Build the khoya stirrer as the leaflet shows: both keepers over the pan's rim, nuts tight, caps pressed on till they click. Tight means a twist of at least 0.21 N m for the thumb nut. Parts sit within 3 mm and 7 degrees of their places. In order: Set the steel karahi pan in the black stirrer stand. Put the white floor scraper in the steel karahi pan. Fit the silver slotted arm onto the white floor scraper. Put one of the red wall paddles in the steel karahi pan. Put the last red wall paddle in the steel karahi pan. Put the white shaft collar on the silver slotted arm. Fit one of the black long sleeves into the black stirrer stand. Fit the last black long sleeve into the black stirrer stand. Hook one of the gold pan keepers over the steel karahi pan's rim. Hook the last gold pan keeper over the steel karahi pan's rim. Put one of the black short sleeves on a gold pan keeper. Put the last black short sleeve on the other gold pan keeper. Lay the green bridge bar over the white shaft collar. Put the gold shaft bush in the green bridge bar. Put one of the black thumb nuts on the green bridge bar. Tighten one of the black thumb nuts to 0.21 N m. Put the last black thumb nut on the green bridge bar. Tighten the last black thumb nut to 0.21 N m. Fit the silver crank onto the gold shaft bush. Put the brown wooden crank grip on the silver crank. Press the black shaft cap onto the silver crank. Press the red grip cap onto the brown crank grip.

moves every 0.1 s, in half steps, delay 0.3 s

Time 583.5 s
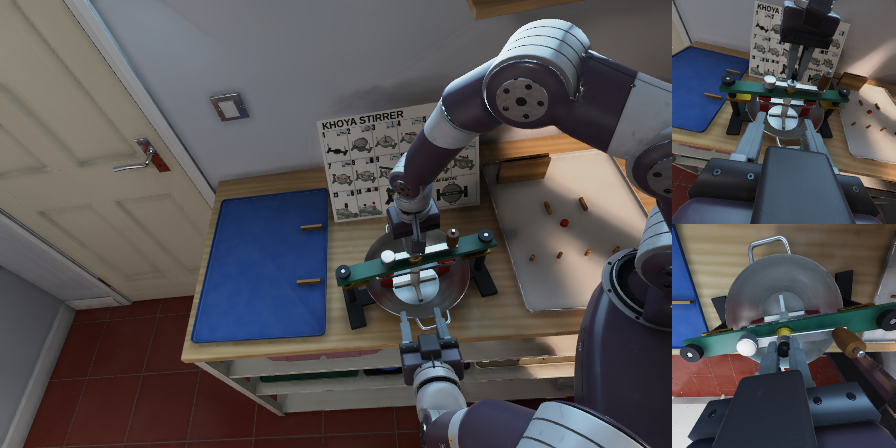C553 R511688367500600500598500519017e544572346 L510680325495540592600500506051e531592255

R501502498
R502502497
R502504497
hold
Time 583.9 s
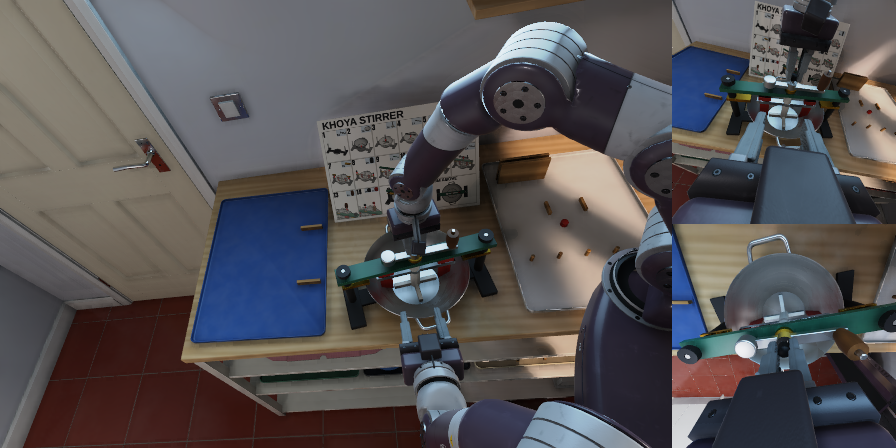C553 R511689367500600500598500519017e543573346 L510680325495540592600500506051e531592255

hold
hold
hold
hold
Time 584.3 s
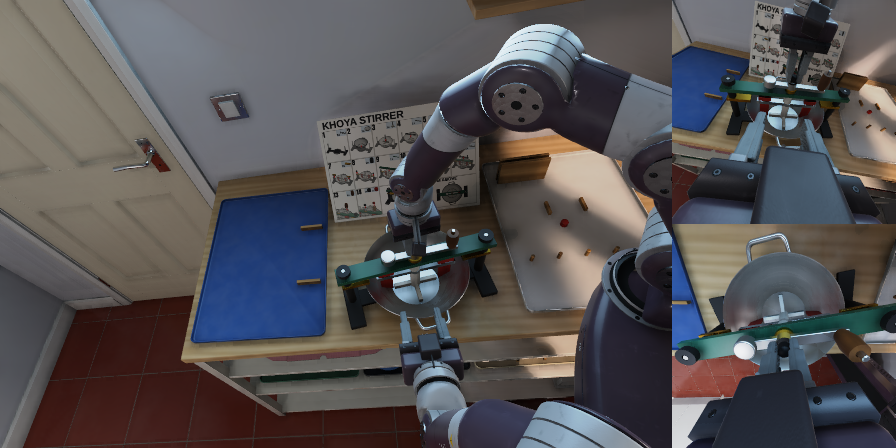C553 R512690367500600500598500519017e543573346 L510680325495540592600500506051e531592255

hold
R504498498
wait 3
R501500498
hold
R502502497
R502504497
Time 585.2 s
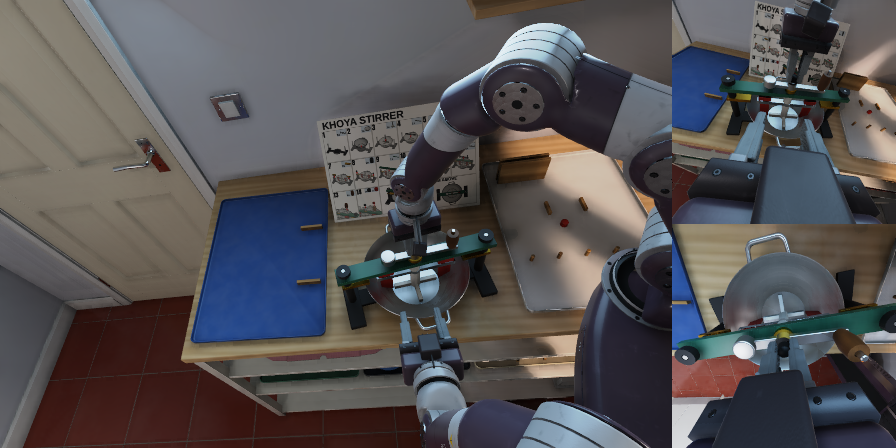C553 R512690367500600500598500519017e543573346 L510680325495540592600500506051e531592255

R502504497
R501504498
R502506497
R502508497
